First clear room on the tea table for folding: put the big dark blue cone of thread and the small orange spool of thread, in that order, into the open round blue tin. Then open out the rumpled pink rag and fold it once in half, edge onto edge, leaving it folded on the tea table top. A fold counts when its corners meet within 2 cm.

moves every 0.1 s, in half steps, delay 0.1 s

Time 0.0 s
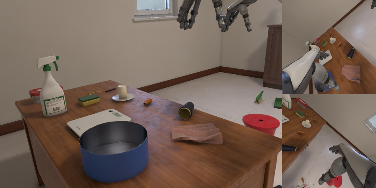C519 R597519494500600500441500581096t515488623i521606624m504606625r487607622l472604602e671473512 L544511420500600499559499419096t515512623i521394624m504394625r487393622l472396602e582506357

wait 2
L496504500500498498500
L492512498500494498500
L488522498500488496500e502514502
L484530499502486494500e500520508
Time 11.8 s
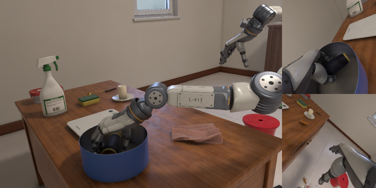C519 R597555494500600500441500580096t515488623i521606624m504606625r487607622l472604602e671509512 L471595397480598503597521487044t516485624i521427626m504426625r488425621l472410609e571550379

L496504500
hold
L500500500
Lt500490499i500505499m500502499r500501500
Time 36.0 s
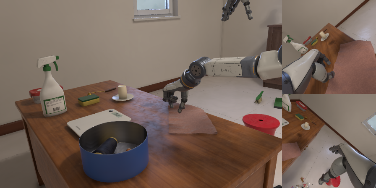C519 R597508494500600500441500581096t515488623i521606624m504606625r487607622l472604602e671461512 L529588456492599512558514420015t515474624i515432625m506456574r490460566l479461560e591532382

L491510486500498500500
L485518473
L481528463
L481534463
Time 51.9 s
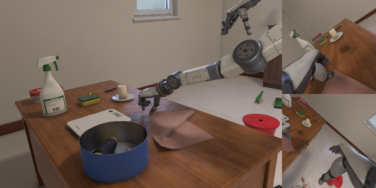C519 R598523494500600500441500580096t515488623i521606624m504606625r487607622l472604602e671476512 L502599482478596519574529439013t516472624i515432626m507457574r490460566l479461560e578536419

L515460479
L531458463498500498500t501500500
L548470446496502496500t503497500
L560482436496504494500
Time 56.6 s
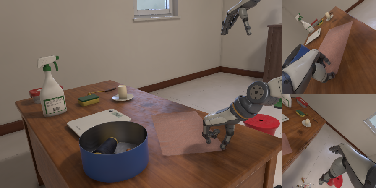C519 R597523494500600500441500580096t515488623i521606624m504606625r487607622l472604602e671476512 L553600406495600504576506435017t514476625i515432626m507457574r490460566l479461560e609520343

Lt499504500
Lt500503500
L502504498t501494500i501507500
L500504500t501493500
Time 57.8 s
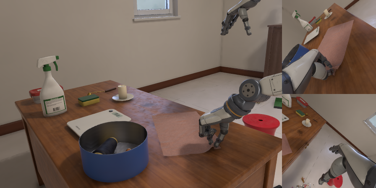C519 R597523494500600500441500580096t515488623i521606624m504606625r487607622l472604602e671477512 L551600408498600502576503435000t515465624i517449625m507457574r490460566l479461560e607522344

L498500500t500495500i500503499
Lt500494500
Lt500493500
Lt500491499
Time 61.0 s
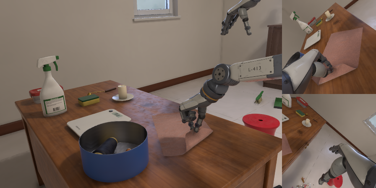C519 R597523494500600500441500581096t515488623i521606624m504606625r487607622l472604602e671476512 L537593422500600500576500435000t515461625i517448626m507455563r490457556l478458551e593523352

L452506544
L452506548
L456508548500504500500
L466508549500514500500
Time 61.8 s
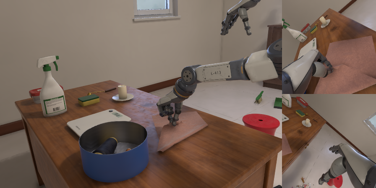C519 R597523494500600500441500581096t515488623i521606624m504606625r487607622l472604602e671476512 L524597442501600499564499423000t515461625i517448626m507455563r490457556l478458551e579529373

L502504542500534500500
L506502540500532500500
L507500532502526502500
L505500518502516502500
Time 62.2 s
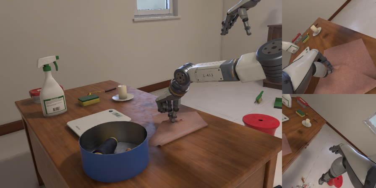C519 R597523494500600500441500581096t515488623i521606624m504606625r487607622l472604602e671476512 L524597451501600499545499411000t515461625i517448626m507455563r490457556l478458551e577532381

L502500506500506500500
hold
hold
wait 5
L504500512500512500500
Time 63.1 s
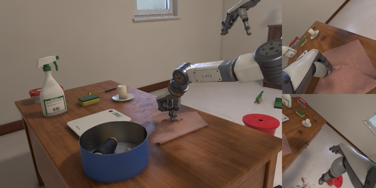C519 R597523494500600500441500580096t515488623i521606624m504606625r487607622l472604602e671476512 L525597452500600500541500409000t515461625i517448626m507455563r490457556l478458551e577532383

L511500524500526500500
L517502531500532500500
L519502531500534500500
L519500527500532500500
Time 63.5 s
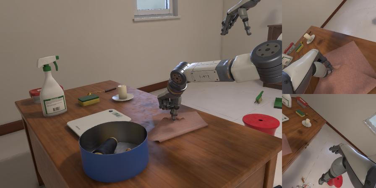C519 R597523494500600500441500581096t515488623i521606624m504606625r487607622l472604602e671476512 L527597457500600500526500403000t515461625i517448626m507455563r490457556l478458551e576533387

L517500523500528500500
L519500521500526500500
L521500523500526500500
L523500521500528498500
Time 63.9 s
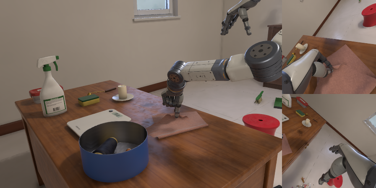C519 R597523494500600500441500581096t515488623i521606624m504606625r487607622l472604602e671476512 L531597462500600500504500400000t514461625i517448626m507455563r490457556l478458551e576534393

L523500519500528498500
L525500519500528500500
L525500517500526500500
L527500515500528500500
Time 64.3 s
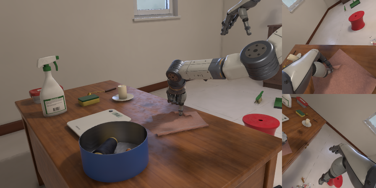C519 R597523494500600500441500580096t515488623i521606624m504606625r487607622l472604602e671476512 L536597466500600500482500402000t514461625i517447626m507455563r490457556l478458551e575535399

L531500517500532500500
L531500515500530500500
L529500513500526500500
L516502507500516500500
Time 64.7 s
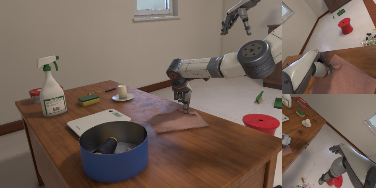C519 R597523494500600500441500580096t515488623i521606624m504606625r487607622l472604602e671476512 L543597470500600500461500408000t514461625i517447626m507455563r490457556l478458551e575535403

hold
L500500500
hold
hold
hold
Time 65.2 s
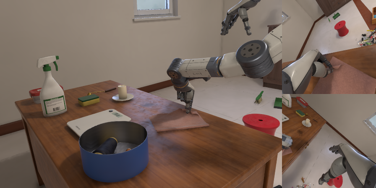C519 R597523494500600500441500580096t515488623i521606624m504606625r487607622l472604602e671476512 L545597471500600500455500411000t514461625i517447626m507455563r490457556l478458551e575535405

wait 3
L506502502500504500500
L510504504500510500500
L512504506500512500500
L510504506500510500500
L508504504500506500500
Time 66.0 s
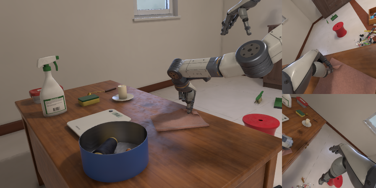C519 R597523494500600500441500581096t515488623i521606624m504606625r487607622l472604602e671476512 L546598471500600500450500414000t514461625i517447626m507455563r490457556l478458551e575535406

hold
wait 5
Lt501490496i501509497m500500501r500500501l500500501
Lt501497498i500501499m500501505r500500503l500500503
Lt501504499i499494500m500501506r500501505l501502507
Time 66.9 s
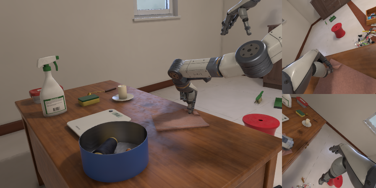C519 R597523494500600500441500580096t515488623i521606624m504606625r487607622l472604602e671476512 L547598472500600500447500415000t514461625i517447626m507455563r490457556l478458551e576535407

Lt501506500i499491500m500502508r500502505l500502504
Lt501507500i499491500m500502505l500501502
Lt500504500i499495500m500501504r500500502l500500502
Li500499500r500500502
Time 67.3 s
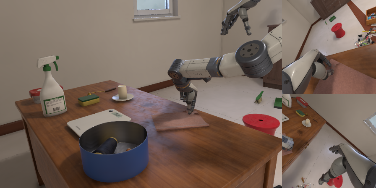C519 R597523494500600500441500580096t515488623i521606624m504606625r487607622l472604602e671476512 L547598472500600500447500415003t515467624i516440625m507457572r490459562l478460556e576535407

Lm499499501r500500502
Lm499499501r500500502l501500501
Lr500500502
hold
Lr500501501l500501501
L500490500
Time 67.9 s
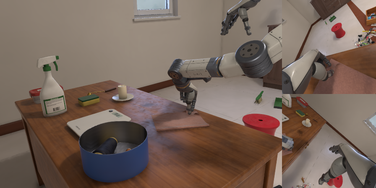C519 R597523494500600500441500580096t515488623i521606624m504606625r487607622l472604602e671476512 L547598472500600500447500415005t515468624i516439625m506457574r490459565l479460559e576535407

L500476498
L494468490
L483468481
L479474475
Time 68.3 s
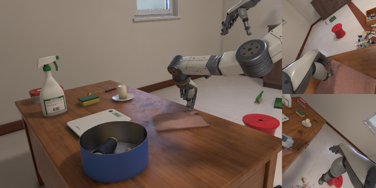C519 R597523494500600500441500580096t515488623i521606624m504606625r487607622l472604602e671476512 L547594471500600500447500415005t515468624i516439625m506457574r490460566l478461560e575534404

L479484475
L485492483
L492498492
hold
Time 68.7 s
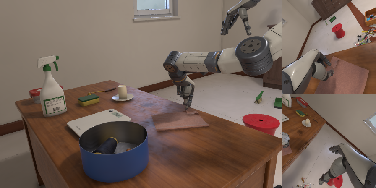C519 R597523494500600500441500580096t515488623i521606624m504606625r487607622l472604602e671476512 L543590466500600500447500415005t515468624i516439625m506457574r490460566l478461560e573532402

hold
L485514487500506500500t500499500i500501500
L471528475500510500500t500495499i500505499m500500499r500500499l500499499
L475536479500510500500t500500501i499500500m500500501r500500501l500499500
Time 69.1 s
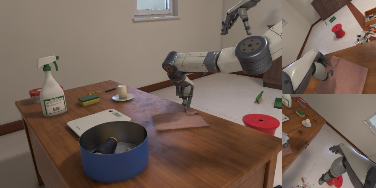C519 R597523494500600500441500580096t515488623i521606624m504606625r487607622l472604602e671476512 L541591465500600500446500416005t515468624i516439625m506457574r490460566l478461560e573531403

L490536492500508500500t500500501i500499500r500500501
L506526508t500501500m500500501l501500500
L519514519
L523506523
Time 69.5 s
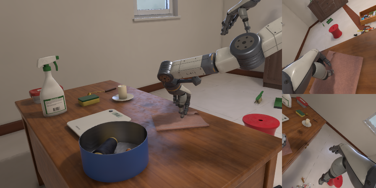C519 R597523494500600500441500581096t515488623i521606624m504606625r487607622l472604602e671476512 L539598463501600500441500419003t515467625i516440625m506457575r490460567l479460560e573530411

L523502523
L523500525
L523500525
L523500525
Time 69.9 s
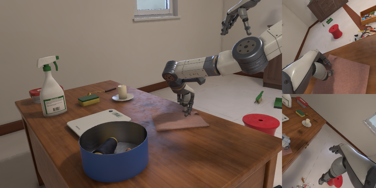C519 R597523494500600500441500580096t515488623i521606624m504606625r487607622l472604602e671476512 L544599468500600500441500419003t515466624i516440625m506457575r490460567l479461559e575533410

L523498523
L525496525
L525490525
L517470517e494494490
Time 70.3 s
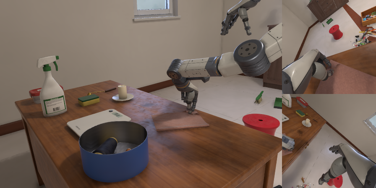C519 R597523494500600500441500580096t515488623i521606624m504606625r487607622l472604602e671476512 L549598473500600500441500419003t515466624i516440625m506457575r490460567l479461559e576535410

L504452504e487486480
L485446477500502500500
L470450451
L460456440
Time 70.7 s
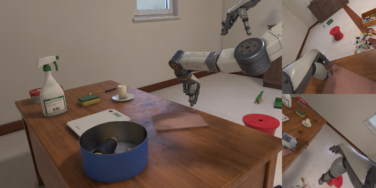C519 R597523494500600500441500580096t515488623i521606624m504606625r487607622l472604602e671476512 L550590473500600500441500419003t515466624i516440625m506457575r490460567l479461559e574533406

L457462436
L466470447
L477480463
L487490480
